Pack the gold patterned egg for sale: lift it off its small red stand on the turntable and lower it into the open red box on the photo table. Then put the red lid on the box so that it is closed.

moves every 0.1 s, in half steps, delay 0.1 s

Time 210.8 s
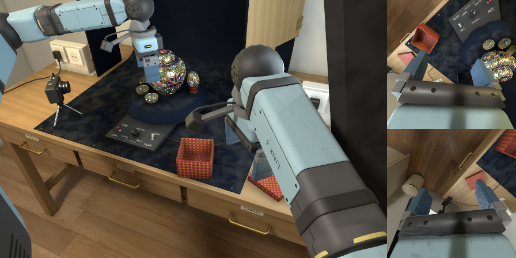C539 R522599349500600500464500593094e538576253 L463598438500600500465500593094e365569449

hold
L502502505499502502500
L507506512500506504500
L516512527501512507500
L526518543501516512496
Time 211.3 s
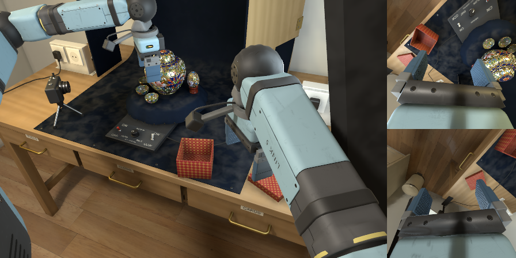C539 R521599349500600500464500593094e538576253 L464599440498600500468499595094e366568449

L532524558499522515500
L539528567500526518497
L541530573501528521500
L542530575501530521500e578464499
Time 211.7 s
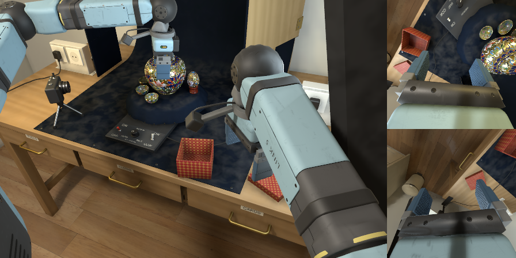C539 R521599349500600500464500593094e538576253 L472605453485599501485497599087e377563450

L542530575501530521500
L542528575501530521496
L542530575501530521500
L543530576502530519500
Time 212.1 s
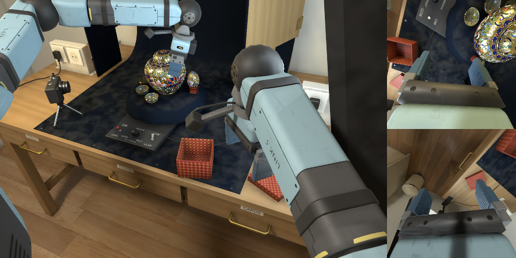C539 R522599349500600500464500593094e538576253 L481611470470595506509497600083e394556450

L542530575502530519500e589496485
L541532573502528519495e591502481
L540536570502522514500e586522483
L538542565502516510500e576542485
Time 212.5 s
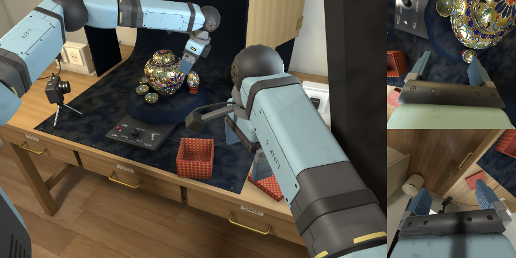C539 R522599349500600500464500593094e538576253 L490618486459590513530499595078e415556447

L533546556502510505500
L527544546503506504500
L519534534
L514524522501500498497
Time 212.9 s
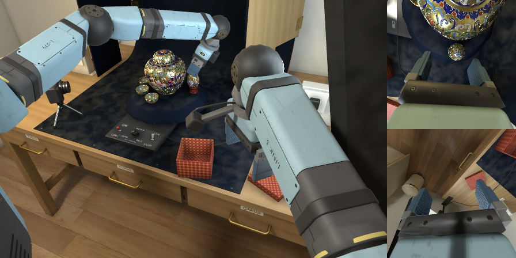C539 R522599349500600500464500593094e538576253 L497628498456588517536501593078e430565443

L507514512501500498497
hold
L502502501
hold
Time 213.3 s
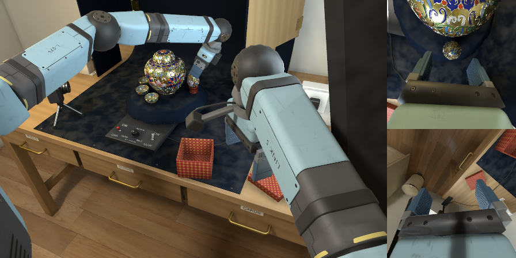C539 R522599349500600500464500593094e538576253 L498630500456588517536500593075e434568442

L500500500
hold
hold
hold
L496508503
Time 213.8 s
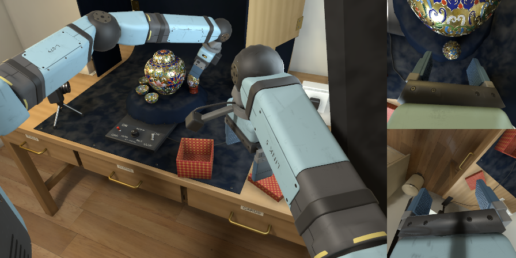C539 R521599349500600500464500593094e538576253 L498630500456588517536500593075e435568442

L492518503500500500495
L486530507
L480538508500500500491
L479542508
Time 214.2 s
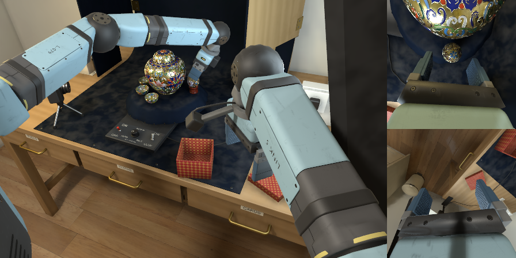C539 R522599349500600500464500593094e538576253 L496634501456588517536500593070e433570442

L481542507
L486532507e487520505
L491520505e489516504
L495510502
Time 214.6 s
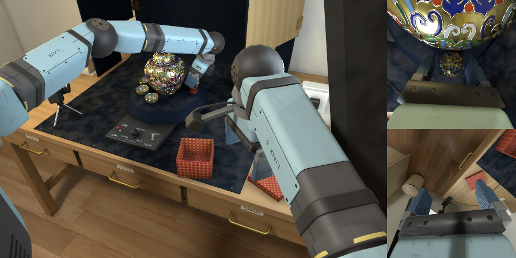C539 R522599349500600500464500593094e538576253 L492643502456588517536500593066e431574444

L497502501500500500497
hold
L500500500500500500460
L500500500500500500460
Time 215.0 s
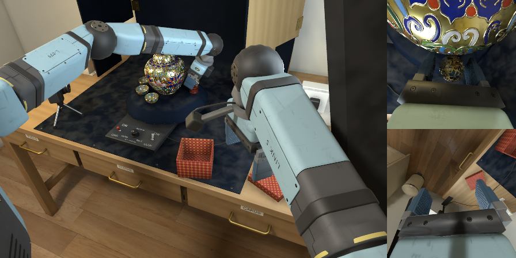C539 R522599349500600500464500593094e538576253 L491644503456588517536500593063e430575444

L500500500500500500460
L500500500500500500490
L500500500500500500490
L500500500500500500490
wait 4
L503494499
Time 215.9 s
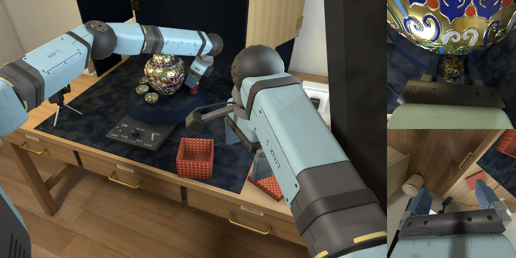C539 R522599349500600500464500593094e538576253 L491644503456588517536500593046e430575444

L504486495
L510472485499500497500
L516462472498498495500
L518460453497496492500
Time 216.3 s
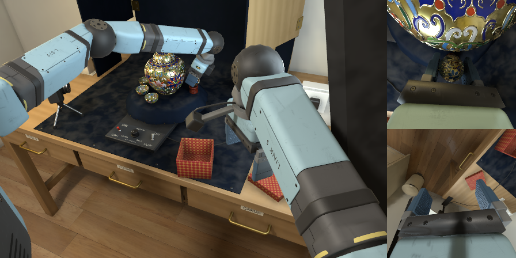C539 R522599350500600500464500593094e538576253 L493641501457589517536500593046e429574444

L518466435498494490500
L512480419497492488500e461474512
L505494407493492486500
L499504400494492484500
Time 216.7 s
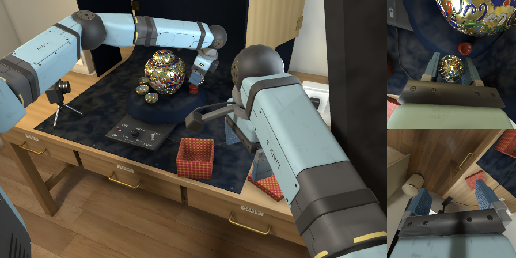C539 R522599349500600500464500593094e538576253 L496634488463592514532498595046e422568447

L495510398495490482500
L495512398493490483500e457500511
L496512396493492483500e465500508
L497512394493492483500e468504507
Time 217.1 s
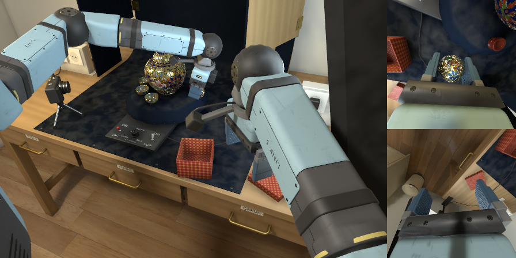C539 R521599349500600500464500593094e538576253 L496636465475596509526498597046e411568449

L494514395493490481500e471506506
L494514395495490482500e473506505
L496512396494492484500e483506503
L497514399493492486500e490504502
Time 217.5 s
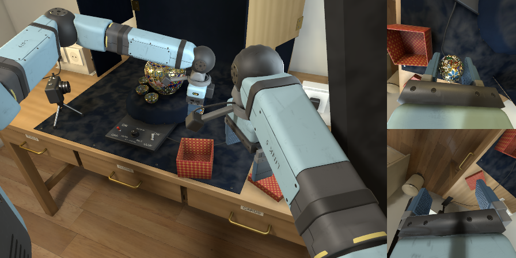C539 R521599349500600500464500593094e538576253 L495638442488599505519498598046e404568451

L496516405493492486500
L498518421496494489500
L497518437497496492500
L501514456
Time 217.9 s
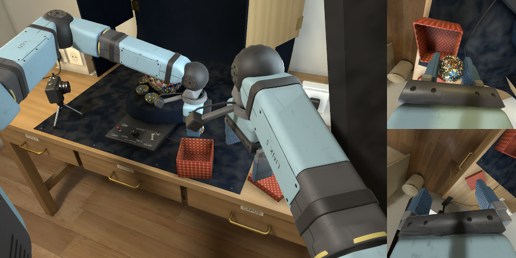C539 R521599349500600500464500593094e538576253 L495641422497600501513499599046e404570451

L501510474
L500506487498500499500
hold
hold
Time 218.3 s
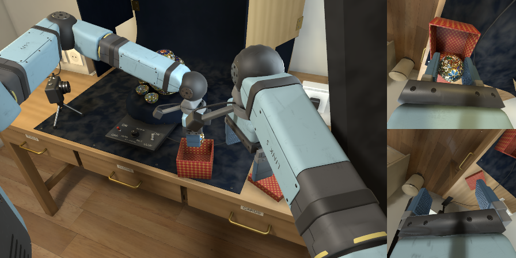C539 R522599349500600500464500593094e538576253 L495644415500600500512500599046e405571451

hold
L501510498
L501524498
L501546498e514508498
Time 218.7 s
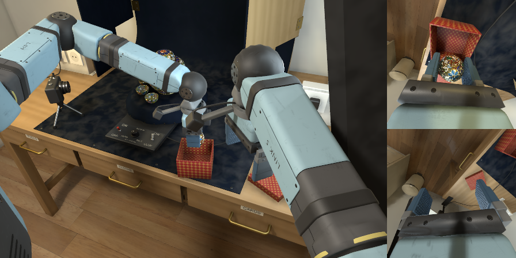C539 R522599349500600500464500593094e538576253 L495645415500600500512500599046e405571451

L499562497e517510497
L499568497
L500566500
L500554500
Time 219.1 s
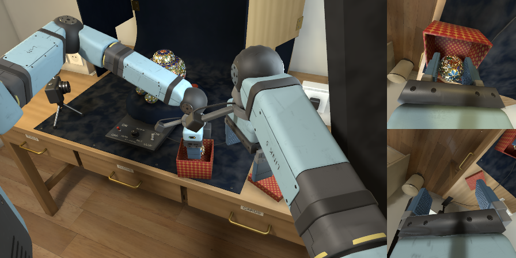C539 R522599349500600500464500593094e538576254 L495657415500600500512500599046e409574450

L498542499
L500526500
L500512500500500500510
L500504500500500500508
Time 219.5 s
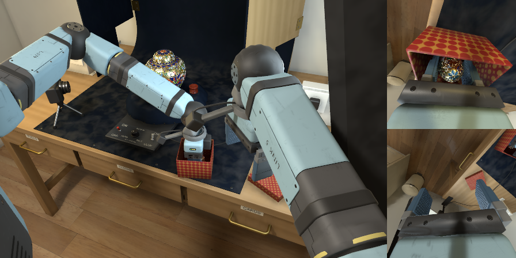C539 R522599349500600500464500593094e538576254 L495667415500600500512500599046e411578450

hold
L500500500
hold
hold
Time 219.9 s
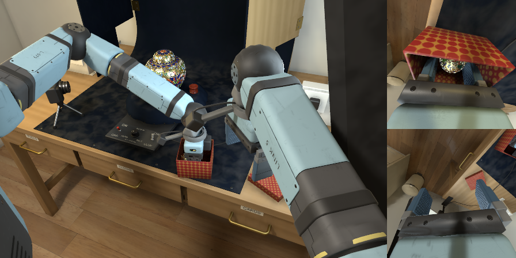C539 R522599349500600500464500593094e538576254 L495667415500600500512500599054e411578450

R500508504500500500494e499496502 L500490500
R498520510500500500477e498494504 L500476500
R496534518 L500456500
R494548526500500500476 L497438501
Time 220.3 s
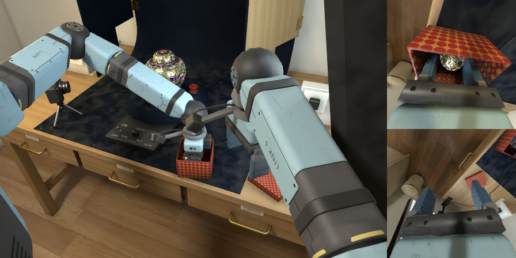C539 R521601351500600500464500593071e537576254 L495665415500600500512500599054e411577450

R495562533 L493426501
R494570537500500500473 L486422502
R493572539 L469426505e451474505
R493570539500500500482 L450434507
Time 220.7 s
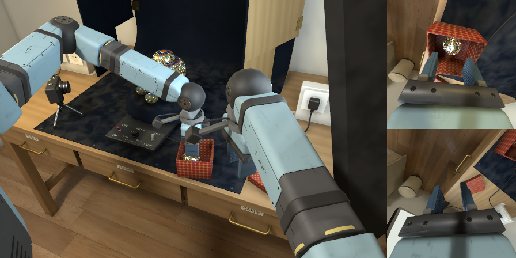C539 R520614357500600500465500593026e535581259 L493649415500600500512500599054e404573451

R494562535 L433440510
R494554531501500498494 L421446511
R495538520 L417450511
R497524512 L416452513
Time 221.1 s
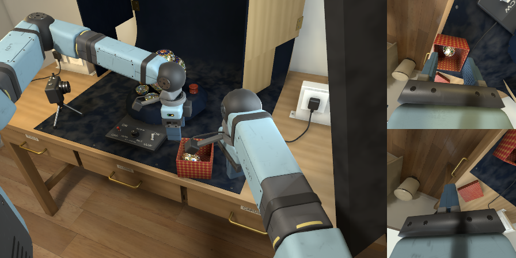C539 R519628365500600499465501593000e531588266 L479635417500600500512500599054e387571452

R499512506 L416450513
L417452511
L426456511
L438462510
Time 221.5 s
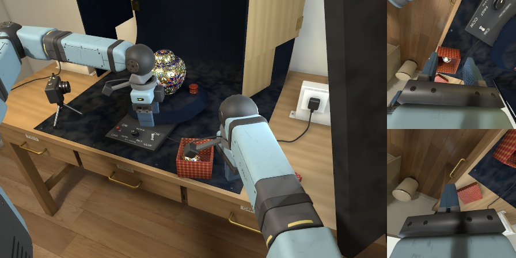C539 R518632367500600500465500593000e530590268 L461624419500600500512500599054e365576449

L455474507
L471486504
L488494503
hold
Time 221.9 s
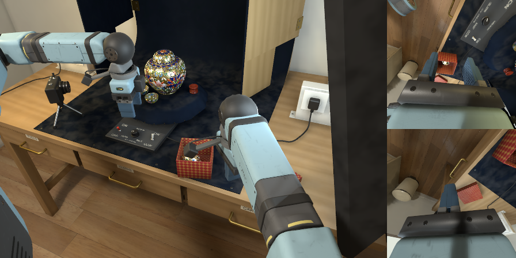C539 R518631367500600500465500593000e530590268 L450618421500600500512500599054e353581446

hold
hold
R497500501502500501500
R494500504503500504500
R489502510506502510500e499502502
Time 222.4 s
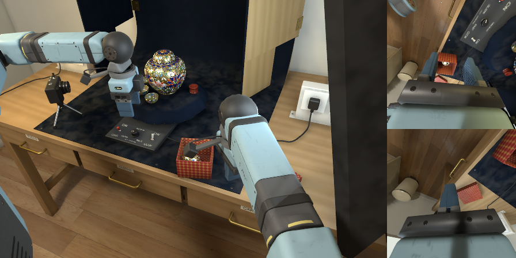C539 R518631367500600500465500593000e530590268 L450618421500600500512500599054e353581446

R479504521509506518500e497502501
R469502527513510524500e497506501
R460500537518512531500e497512501
R456494546522516537500e496510503
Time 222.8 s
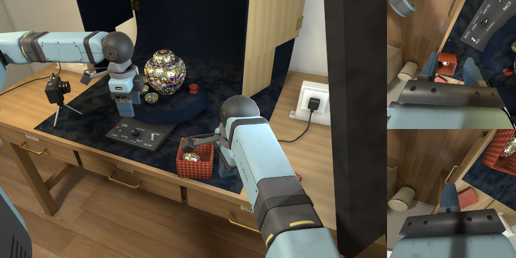C539 R513632371488599507469489595000e530591268 L450618421500600500512500599054e353580446

R453488553525520545500e496512505
R450478558526526552500e496512505
R453466566528532558500e495514506
R463454573528540562500e494518504
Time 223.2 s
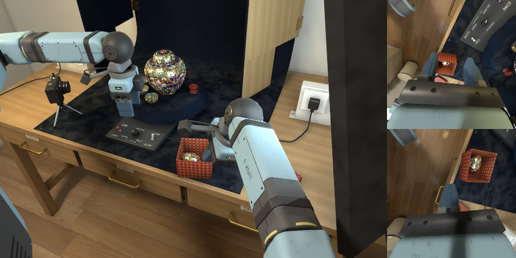C539 R503629382459587528492465594000e529593269 L450618421500600500512500599054e353580446

R475442577527546568500e494520504
R492434578526550572500e493520505
R516430578523556577500e492522507
R542430575519560582500e491522505
